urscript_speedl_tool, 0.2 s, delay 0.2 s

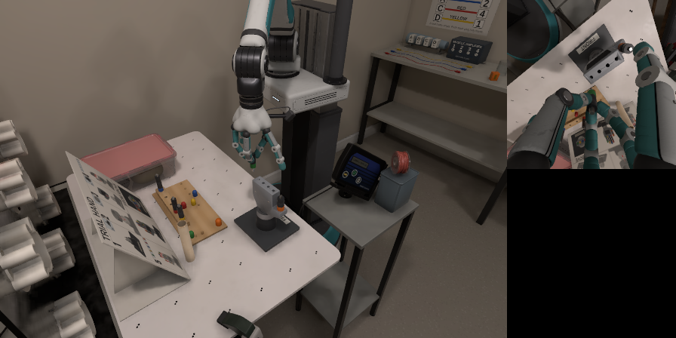R -19 487 715, -2 100 -4, -80 -4 -60, 10, tips 0 -13 145, 91 -29 145, 8 11 146, -8 10 146, -89 -29 145. Base. Camera 743, -2 60 80, 100 3 0

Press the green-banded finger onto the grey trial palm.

speedl(in_tool([0.002, 0.000, 0.013, 0.00, 0.00, 0.00]), a=5)
rq_move(241)
set_thumb([0.000, 0.000, 0.000])
set_index([0.000, 0.000, 0.000])
set_middle([0.000, 0.000, 0.000])
set_ring([0.000, 0.000, 0.000])
set_little([0.000, 0.000, 0.000])
set_base([0.000, 0.000, 0.00])
